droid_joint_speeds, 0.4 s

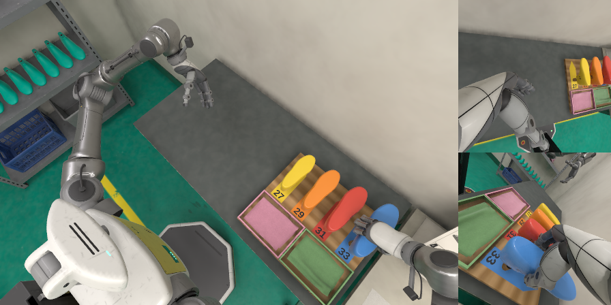R joints 97 93 -123 81 -22 63 68, 570 -485 129, 17 -2 -99, 9 100 0, 48, tips 13 16 134, 26 79 135, 7 82 135, -11 84 131. L joints 66 66 -29 104 120 -98 85, 551 200 286, -62 -62 -49, -65 5 75, 104, tips 9 10 133, 25 -112 135, 7 -113 136, -12 -113 131. Torso joints 605. Base. Camera 274 -237 978, 26 31 -91, 65 -76 -7

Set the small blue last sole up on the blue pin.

[-0.04, 0.00, 0.01, 0.01, 0.02, -0.05, -0.03, 0.68, 0.000, 0.000, 0.000, -0.003, 0.000, 0.002, 0.000, 0.000, 0.000, 0.000, 0.000, 0.000, 0.00, 0.00, 0.00, 0.00, 0.00, 0.00, 0.00, 0.00, 0.000, 0.000, 0.000, 0.000, 0.000, 0.000, 0.000, 0.000, 0.000, 0.000, 0.000, 0.000, 0.000, 0.000, 0.000, 0.000]
